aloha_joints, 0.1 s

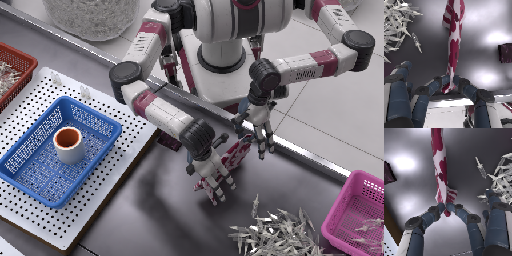R joints 135 36 96 67 -79 -102 0, 756 -247 134, -5 13 -99, 83 56 4, 0, tips 0 -14 145, 23 80 144, 0 4 147, -23 79 144. L joints 136 8 97 89 90 84 -63, 655 -101 133, 21 -23 -95, -82 -58 -5, 1, tips 0 17 144, 23 -77 145, 0 -1 145, -23 -81 144. Torso joints 24. Camera 1616 -485 1647, -56 13 -82, 23 97 0
[2.376, 0.136, 1.697, 1.556, 1.565, 1.463, -1.094, 0.01, 0.000, 0.017, 0.144, 0.023, -0.077, 0.145, 0.000, -0.001, 0.145, -0.023, -0.081, 0.144, 2.361, 0.620, 1.678, 1.168, -1.383, -1.777, -0.006, 0.00, 0.000, -0.014, 0.145, 0.023, 0.080, 0.144, 0.000, 0.004, 0.147, -0.023, 0.079, 0.144, 0.024]

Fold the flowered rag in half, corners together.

[2.393, 0.164, 1.720, 1.487, 1.575, 1.456, -1.178, 0.00, 0.000, 0.008, 0.140, 0.023, -0.077, 0.145, 0.000, 0.015, 0.137, -0.023, -0.080, 0.145, 2.408, 0.492, 1.656, 0.957, -1.399, -1.793, -0.091, 0.00, 0.000, -0.005, 0.142, 0.023, 0.079, 0.145, 0.000, -0.010, 0.141, -0.023, 0.079, 0.145, 0.024]
